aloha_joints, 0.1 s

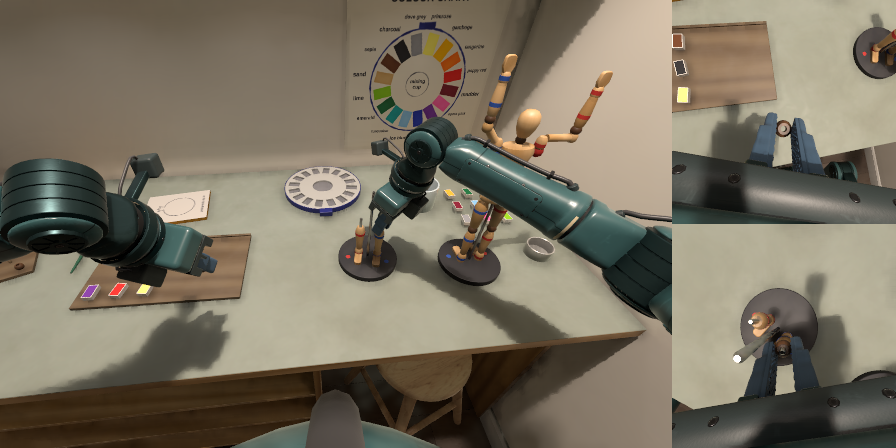R joints 70 27 -66 84 69 -84 3, 564 -94 105, 20 22 -95, 74 -68 0, 17. L joints 71 64 -66 138 64 -84 57, 404 197 174, 48 -13 -87, -26 -97 0, 17. Torso joints 368. Base. Head 0 41. Camera 113 0 503, 75 0 -66, 0 -100 0
[1.235, 1.114, -1.155, 2.410, 1.124, -1.465, 0.989, 0.16, 1.216, 0.479, -1.158, 1.457, 1.209, -1.461, 0.051, 0.15, 0.368, 0.000, 0.000, 0.000, -0.002, 0.720]

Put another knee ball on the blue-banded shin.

[1.236, 1.114, -1.155, 2.410, 1.125, -1.466, 0.989, 0.00, 1.222, 0.476, -1.158, 1.457, 1.212, -1.474, 0.056, 0.00, 0.367, 0.000, 0.000, 0.000, -0.001, 0.720]
